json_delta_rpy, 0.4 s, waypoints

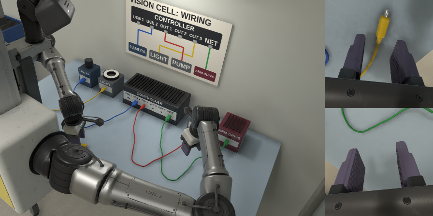R 441 -388 158, 7 16 -98, 91 -42 0, 45. L 286 44 38, 3 -5 -100, -90 -44 0, 37. Base. Camera -266 -672 968, 65 39 -65, 57 -82 8

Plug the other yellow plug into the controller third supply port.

{"right": {"position": {"x": 0.0, "y": -0.2, "z": 0.0}, "rotation": {"roll": 0.2, "pitch": 0.0, "yaw": 0.1}}, "left": {"position": {"x": 2.0, "y": -4.5, "z": -23.6}, "rotation": {"roll": 0.1, "pitch": 0.0, "yaw": -2.6}, "grip": 0.22}, "base": {"forward": 0.0, "left": 0.1, "turn_left": 0.0}}
